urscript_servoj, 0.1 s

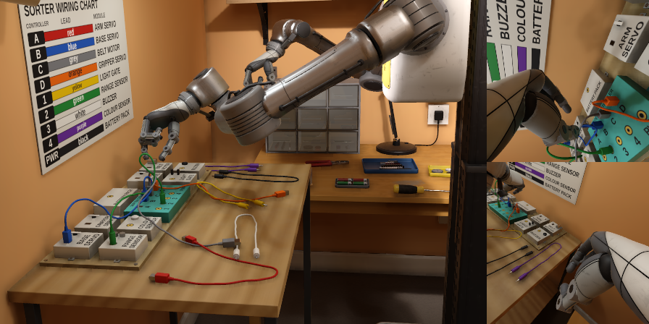R joints 5 54 7 131 75 -81 23, 498 -346 201, -12 32 -94, 94 34 0, 10, tips 17 32 122, 18 70 123, 6 47 80, -11 44 71. L joints 57 28 -70 93 9 -105 51, 698 153 139, 7 68 -73, -100 5 -5, 13, tips 15 -30 134, 16 -71 135, 6 -47 82, -11 -44 71. Torso joints 761. Base. Camera 206 1549 545, 18 -94 -28, -98 -17 -4
servoj([0.0884, 0.9511, 0.1308, 2.2830, 1.3017, -1.4056, 0.4045]) # right
rq_move(230) # right
set_thumb([0.017, 0.032, 0.122]) # right
set_index([0.018, 0.070, 0.123]) # right
set_middle([0.006, 0.047, 0.080]) # right
set_ring([-0.011, 0.044, 0.071]) # right
servoj([0.9930, 0.4852, -1.2240, 1.6305, 0.1552, -1.8402, 0.8844]) # left
rq_move(222) # left
set_thumb([0.015, -0.030, 0.134]) # left
set_index([0.016, -0.071, 0.135]) # left
set_middle([0.006, -0.047, 0.082]) # left
set_ring([-0.011, -0.044, 0.071]) # left
set_torso([0.761])
set_base([0.000, 0.000, 0.0000])

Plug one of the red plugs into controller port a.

servoj([0.0888, 0.9505, 0.1289, 2.2836, 1.2992, -1.4056, 0.4053]) # right
set_index([0.018, 0.069, 0.123]) # right
set_middle([0.006, 0.047, 0.079]) # right
servoj([0.9233, 0.5742, -1.0813, 1.7975, 0.2147, -1.9072, 0.9419]) # left
rq_move(223) # left
set_thumb([0.014, -0.030, 0.134]) # left
set_middle([0.006, -0.047, 0.080]) # left
set_base([0.000, 0.000, -0.0005])
